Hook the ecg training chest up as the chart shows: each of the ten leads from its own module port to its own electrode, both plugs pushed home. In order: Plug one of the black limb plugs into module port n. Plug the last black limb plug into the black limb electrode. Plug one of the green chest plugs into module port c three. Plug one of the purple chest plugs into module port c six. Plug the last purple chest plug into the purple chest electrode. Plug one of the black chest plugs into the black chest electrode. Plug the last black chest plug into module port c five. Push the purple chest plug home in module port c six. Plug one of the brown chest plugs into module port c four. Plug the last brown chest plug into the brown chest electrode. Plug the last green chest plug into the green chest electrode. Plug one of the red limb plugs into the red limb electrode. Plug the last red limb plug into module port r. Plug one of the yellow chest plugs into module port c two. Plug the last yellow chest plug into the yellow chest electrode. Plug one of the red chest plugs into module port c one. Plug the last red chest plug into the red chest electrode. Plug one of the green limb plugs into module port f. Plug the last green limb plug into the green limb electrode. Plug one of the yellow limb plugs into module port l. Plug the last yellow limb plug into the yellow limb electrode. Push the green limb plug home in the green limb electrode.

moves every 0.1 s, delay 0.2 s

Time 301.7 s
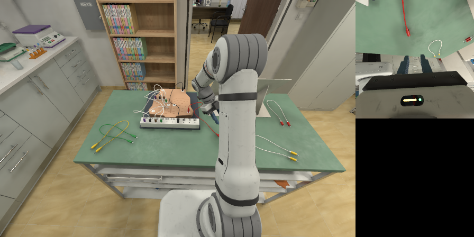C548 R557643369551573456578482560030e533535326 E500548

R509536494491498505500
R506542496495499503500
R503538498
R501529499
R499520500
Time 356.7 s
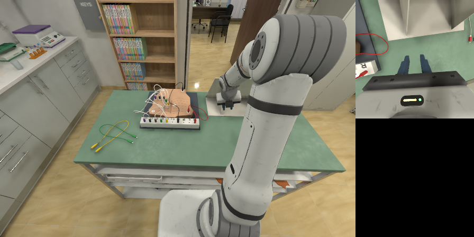C548 R572638393527594522596476487028e545524306 E500548

R553505495493503503500
R553505496494503503500
R554505497494502503500
R554506496494502504500
R554506494494502505500
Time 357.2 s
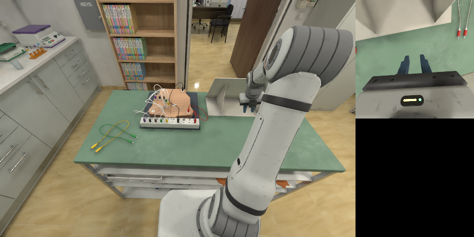C548 R598641390523597509596478484028e559529313 E500548

R554506493495501506500
R554505493496501506500
R554505494497501506500
R554504495498500507500
R553506496498500507500
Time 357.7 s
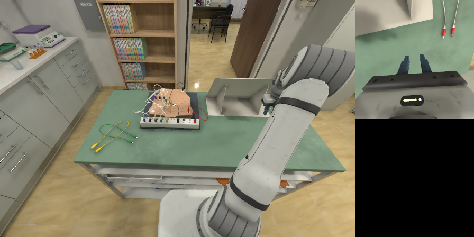C548 R630644386512599497598487483028e577541319 E500548

R550510497498500507500
R543520502499500505500
R534530508500500504500
R521536512
R511536513
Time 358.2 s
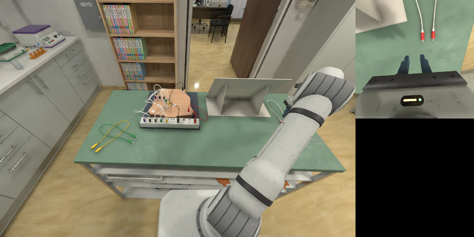C548 R657649385500600494599499484028e597560324 E500548

R506529509
R505521505
R504511503
R501504501
R500501500
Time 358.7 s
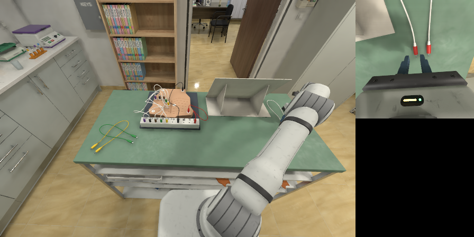C548 R664666390497600494599501484028e605578329 E500548

hold
hold
hold
R500504503500499500500
R501509506500498499500
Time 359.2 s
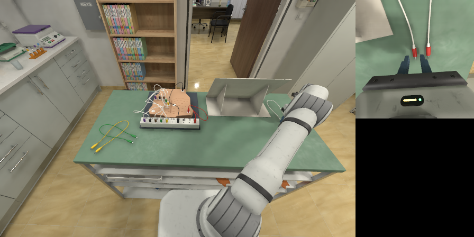C548 R665667390498600494599501484028e605579330 E500548

R502513506500498499500
R502511503
R500508500
R500503500
R500501500
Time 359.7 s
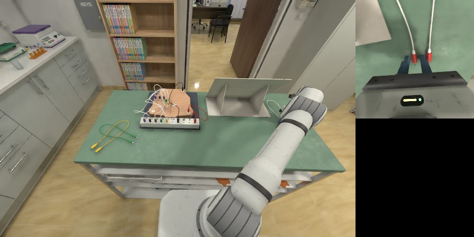C548 R665672392499600494599500486028e605584331 E500548

hold
hold
hold
R499500500500499500472
hold
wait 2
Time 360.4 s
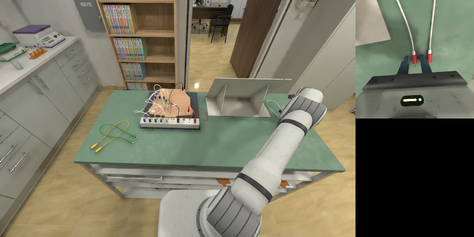C548 R665673392499600494599500486028e606584331 E500548

hold
hold
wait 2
R500493495
R499486488500501500500
R494482476501504500500
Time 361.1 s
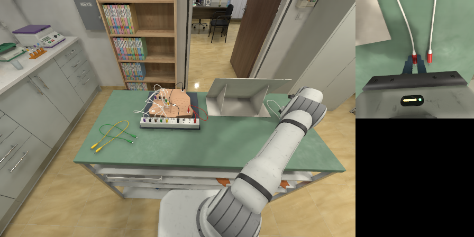C548 R665673392499600494599500487011e605584331 E500548

R489484466500507500500
R487488461500509500500
R487494460500510501500
R486497460500510501500
R484497460499511500500
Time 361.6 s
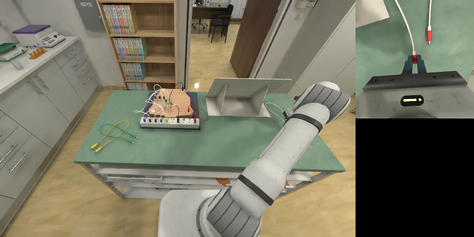C548 R662666379499600495597500478011e603566323 E500548

R478497466499512500500
R471499474499513501500
R466501482500513501500
R463502487500513500500
R461501488500513500500
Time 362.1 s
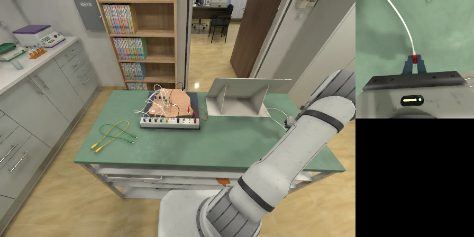C548 R651665361497600495590500457011e597550313 E500548

R460501489500514500500
R461502489500514501500
R463504488500513501500
R468509490500511501500
R474513493500508500500
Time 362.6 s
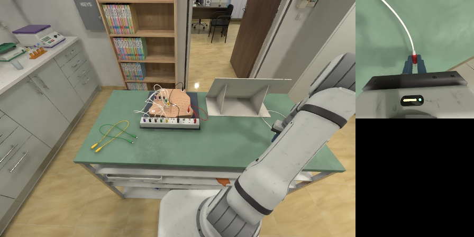C548 R631666355496600496577501436011e586539310 E500548

R486515497500505500500
R496513499
R500508499
hold
hold
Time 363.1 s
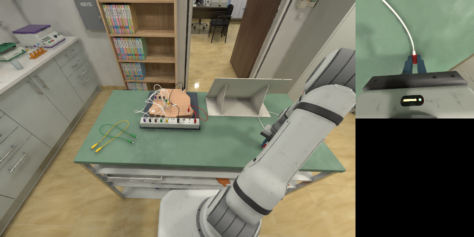C548 R620672352495600497567501426011e584538311 E500548

R500500500500500500520
hold
hold
hold
hold
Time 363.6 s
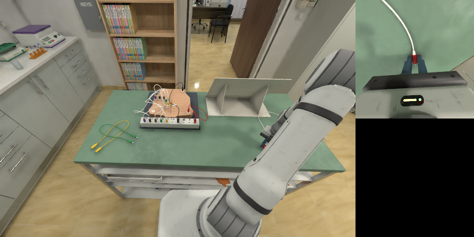C548 R620673352495600497568501426018e584539311 E500548

hold
hold
R500497500
R500494500
R500491500498499502500
R500489500496499504500
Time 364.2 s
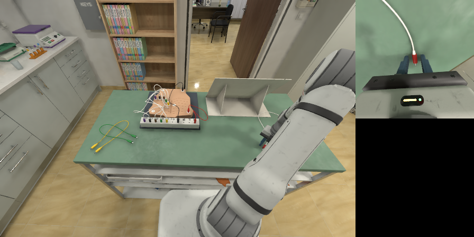C548 R620672352495600497568501426031e584538311 E500548

R500492500492499507500
R499495500489498509500
R500498500488498511500
R500498500488498512500
R499498500488498512500
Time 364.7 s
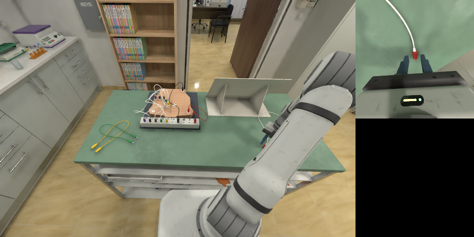C548 R620668352484597484569499428031e585540312 E500548

R499498500488498511500
R499499500487498511500
R500499499487498511500
R500500500488498511500
R500499500488498511500
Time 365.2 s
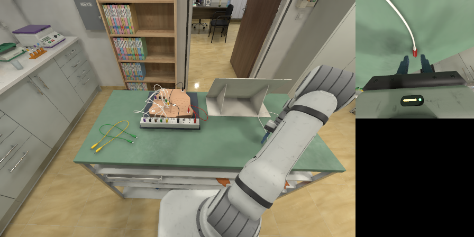C548 R619667351467587464572498430031e592551320 E500548

R500499499488498512500
R499500499488498512500
R499500499489498510500
R499499500490498508500
R499499500493499506500
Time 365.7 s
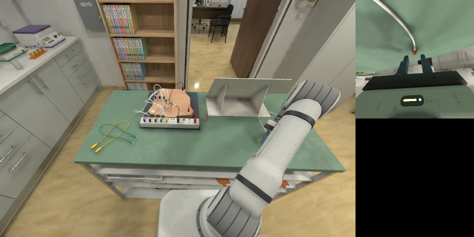C548 R619667351451566443575499434031e598567328 E500548

R500500500495499505500
hold
R500500500
hold
hold
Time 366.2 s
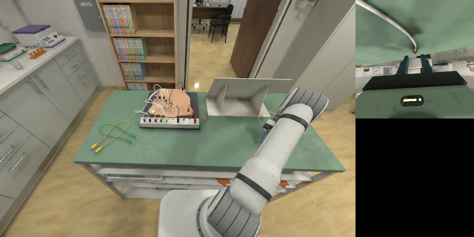C548 R618666351447555436576499436031e601576332 E500548

hold
R500501500500502500500
R501503499500505500500
R501506499499506500500
R500507499500506500500
R499508500
R500507499500501500500
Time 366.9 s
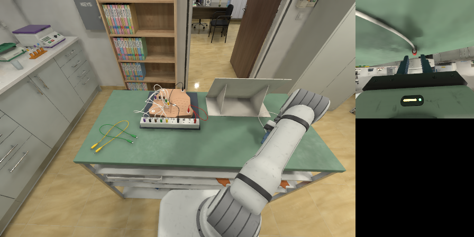C548 R619668351443555439573499431031e602577331 E500548

R500506500
R500504500
R500502499
hold
hold
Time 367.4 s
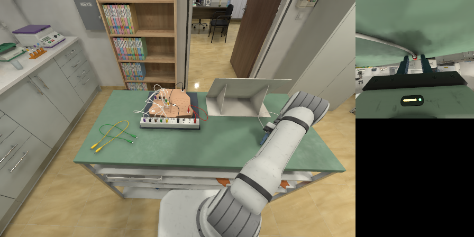C548 R619671351441555441571499429031e603579331 E500548

R500502499500500500468
hold
hold
hold
hold
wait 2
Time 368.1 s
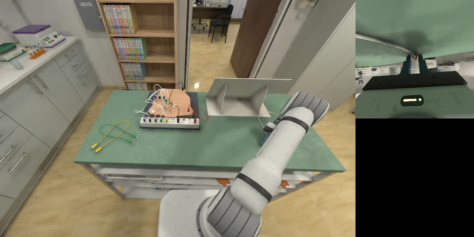C548 R619671351441555441571499429014e604579331 E500548

hold
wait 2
R497492500
R494482500500500499500
R487472501500499494500
R481469501499498488500
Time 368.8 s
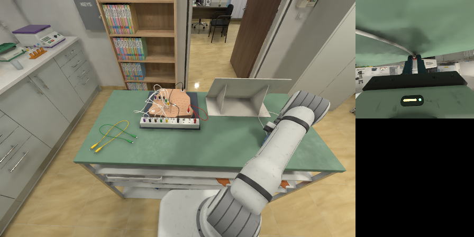C548 R618669351441555441571499429011e603578331 E500548

R480472501498497484500
R483478499499497483500
R485482499500497483500
R485483500501498482500
R483483500502498482500
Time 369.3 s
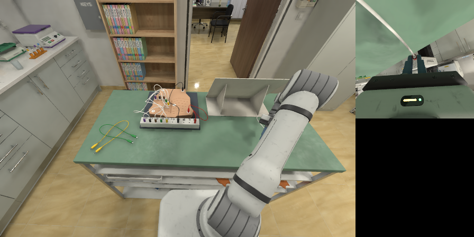C548 R609656351459567438571480432011e590558329 E500548

R483483500503497483500
R483482500504498483500
R483482500504498483500
R483482500506498483500
R484483499507498484500
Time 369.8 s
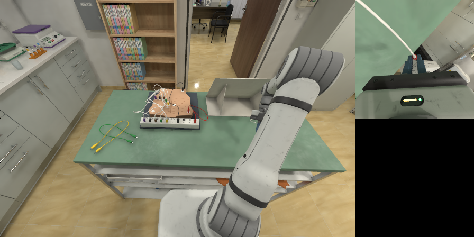C548 R601647351486579440564461433011e574541323 E500548

R484483498508498485500
R483483499509498485500
R482482499510498485500
R482481499511498486500
R482482499513498488500
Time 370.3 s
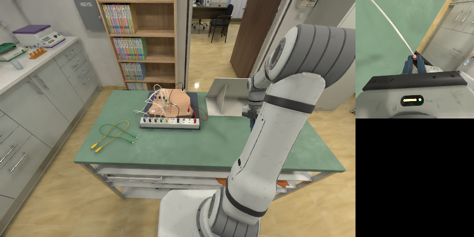C548 R593639350510586451554453430011e558528311 E500548

R481483499513498489500
R480483499514497490500
R480483501515497491500
R481481500515497492500
R481480499516497493500
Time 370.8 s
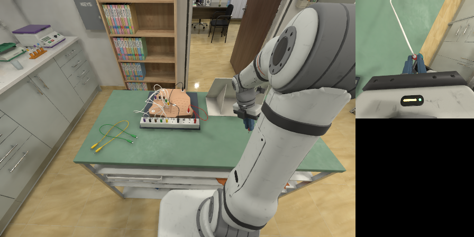C548 R582628351535591476547461421011e545518292 E500548

R480480498517497494500
R479480498517497495500
R479481499517496497500
R479481500517495498500
R473483501516494500500
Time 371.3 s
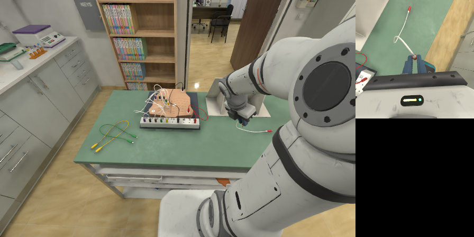C548 R573618351546589503547478415011e538514269 E500548

R466486503514493501500
R460491504509493501500
R456497505505493500500
R453501506502492500500
R452503507500492501500
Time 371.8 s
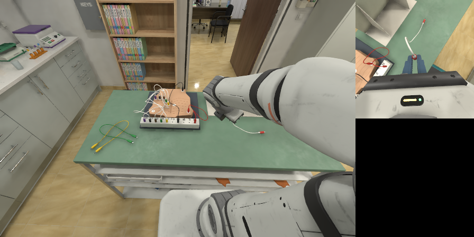C548 R554609352544584532558501418011e539515250 E500548

R453503507499493501500
R453503506499493501500
R453505505499492500500
R454507506500491500500
R456512513500490500500
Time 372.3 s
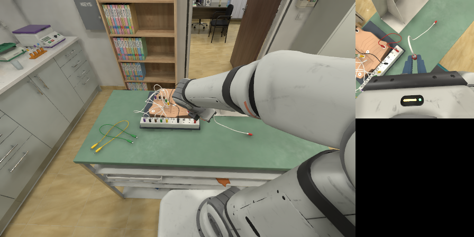C548 R528610355539583539568502427011e541514256 E500548

R459517520499488501500
R465522528499486501500
R470525533500485500500
R474527535500484500500
R475528536500484500500
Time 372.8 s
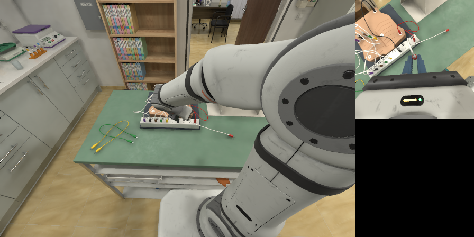C548 R506619365530584546582502443011e533514271 E500548

R477528534500484500500
R478529532500484500500
R481533529500485500500
R486537525500487500500
R493537519500490500500
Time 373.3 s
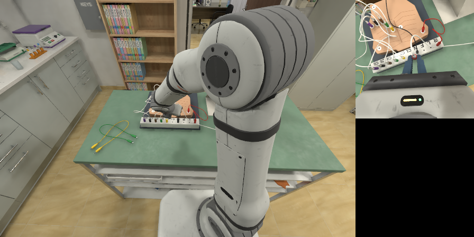C548 R492634382516584553595501469011e521519290 E500548

R498534513500493500500
R501526506
R502518502
R502510500
R502505499
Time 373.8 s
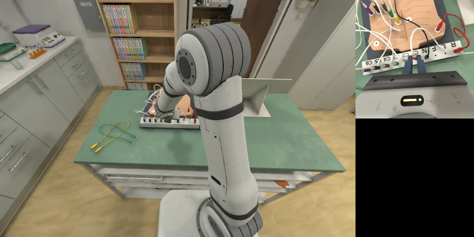C548 R489651388509584554598501482011e514526306 E500548

hold
hold
hold
hold
hold
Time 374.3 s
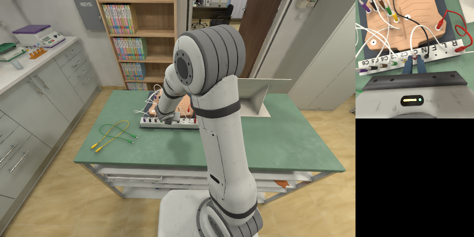C548 R490653388509584554598501482011e513527308 E500548

hold
hold
hold
hold
hold
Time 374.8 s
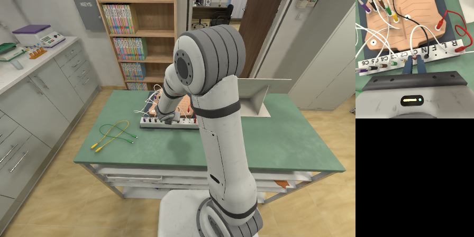C548 R490653388509584554598501482011e513527308 E500548

hold
hold
R501502499
R501504498
R501505498
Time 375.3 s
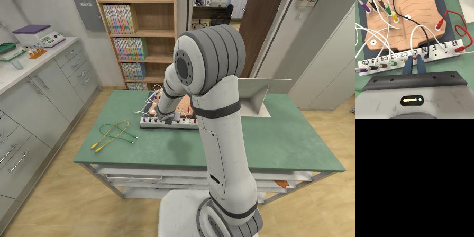C548 R490653388509584554598501482011e513527308 E500548

R500504499
R500503500
R501503500
R501504500
R501504500
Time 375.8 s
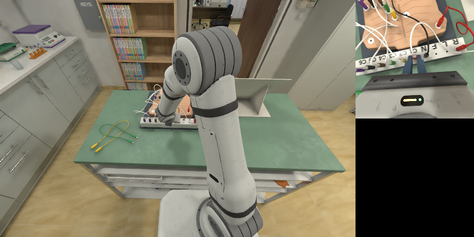C548 R490655388509584554598501482011e512528309 E500548

R501506501
R502506501
hold
hold
R503504501
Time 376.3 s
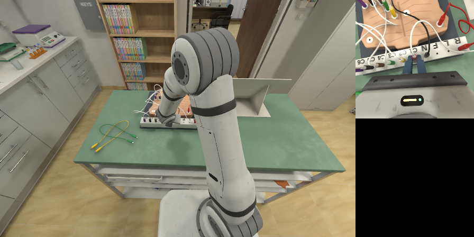C548 R490657388508584554598502482011e512529310 E500548

R503506501
R503508501500500499500
R502509501
R502510501
R503509501
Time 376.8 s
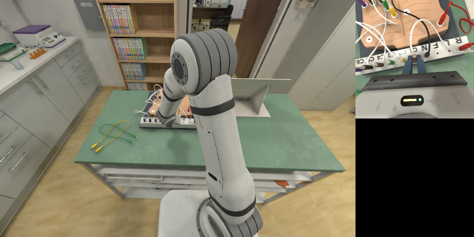C548 R490658388508583555598502483011e511530311 E500548

R503511501
R503513501
R503514501
hold
hold
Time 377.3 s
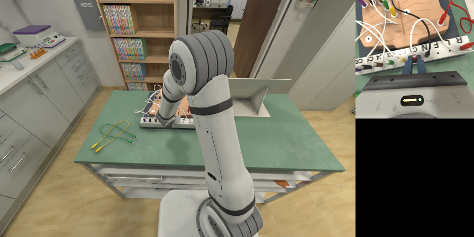C548 R490658389508582556598502483011e510530313 E500548

R502510501
R502507500
R502504500
R502501500
hold
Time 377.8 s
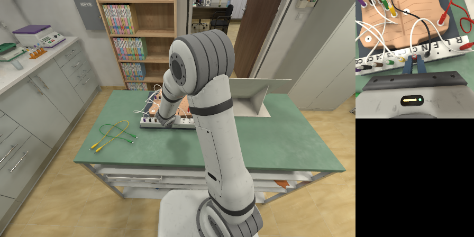C548 R490658388508583556598502483011e511530312 E500548

R502500500
hold
hold
R502501500500501500515
R502501500500501500507
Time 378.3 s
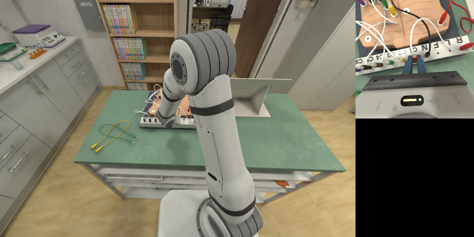C548 R490658388508584554598502483011e511530311 E500548

R502501500500500499500
R501500500
R500499499
R499494496
R499488492
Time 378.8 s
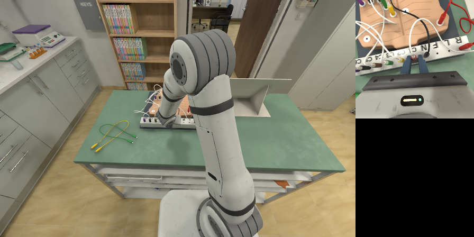C548 R491658388509583554598501482018e511530312 E500548

R498482488
R497480486
R497483488
R498488492
R499493496
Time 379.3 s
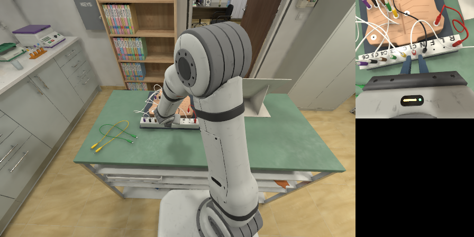C548 R489651383509583555598501482018e513526304 E500548

R499497498
hold
hold
hold
R500489498500500500514
R501479495500500499500
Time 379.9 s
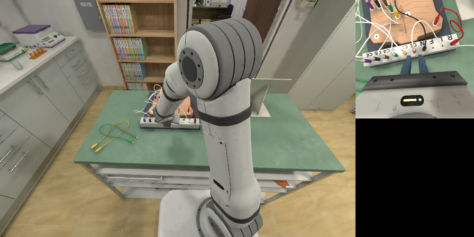C548 R489648381509583554598501482018e515524300 E500548

R510477492498497493500
R520482493497495487500
R527491496496494484500
R529498497495493483500
R528501498494493483500
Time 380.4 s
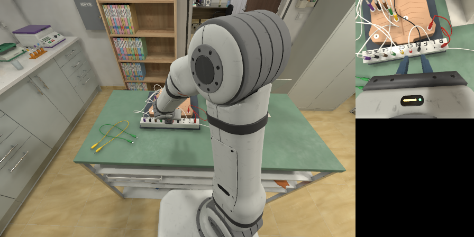C548 R493640378515583553599491486032e519520294 E500548

R528502499493494484500
R528502498492494485500
R527502497492494485500
R527501498491494485500
R527501499490494486500
